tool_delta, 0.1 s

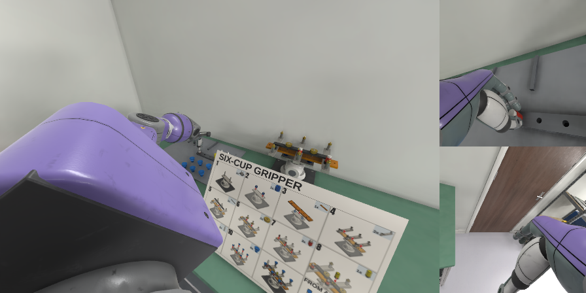R 461 42 -347, 0 100 0, 96 0 29, 96, tips 15 -12 123, 21 106 124, 4 106 125, -13 107 122. L -122 473 737, 0 100 3, 3 3 -100, 10, tips 16 -34 125, 24 -59 125, 6 -60 126, -10 -40 66. Base. Head 63 32. Camera 517, 0 52 85, 100 0 0

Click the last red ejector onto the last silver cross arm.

R500500500t500500500 L500500500500500500490t499500499i500505500m500499499r500500500 B500500500 E499500
